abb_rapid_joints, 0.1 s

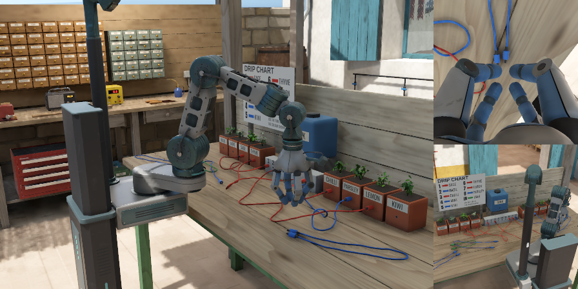R joints 61 -11 11 112 0 57 151, 360 -410 970, 0 0 -100, -94 35 0, 23, tips 0 -21 158, 21 0 158, 0 21 158, -21 0 157. Torso joints 593. Base. Camera -435 -1427 1466, 45 86 -24, 88 -48 -3
MoveAbsJ [61.5,-11.2,10.7,112.1,-0.2,57.1,150.5], vmax, fine, tool0;
g_MoveTo 23.4;
Set_thumb [0.0,-21.4,157.9];
Set_index [20.9,0.0,157.6];
Set_middle [0.0,21.1,157.7];
Set_ring [-21.3,0.0,157.4];
Set_torso [593.2];
Set_base [0.0,0.0,0.0];

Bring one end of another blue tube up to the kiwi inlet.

MoveAbsJ [61.3,-10.7,13.1,111.4,-0.1,55.4,151.1], vmax, fine, tool0;
g_MoveTo 23.3;
Set_thumb [0.0,-21.9,157.7];
Set_index [20.7,0.0,157.6];
Set_middle [0.0,21.0,157.8];
Set_ring [-21.0,0.0,157.3];
Set_base [0.2,0.0,0.0];
